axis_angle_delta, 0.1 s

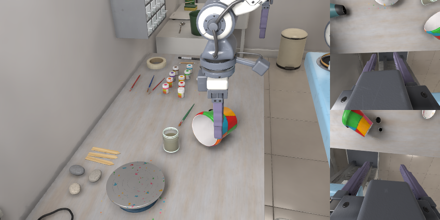R 503 -358 369, 0 0 -100, 0 -100 0, 80. L 591 157 330, -5 -2 -100, 7 -100 2, 44. Camera 547 680 738, 25 -78 -57, -96 -26 -6

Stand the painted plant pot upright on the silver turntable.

right position: 0.0 0.0 0.0
left position: 1.9 -4.5 -3.8; rotation: -0.30 0.56 0.77 8.5
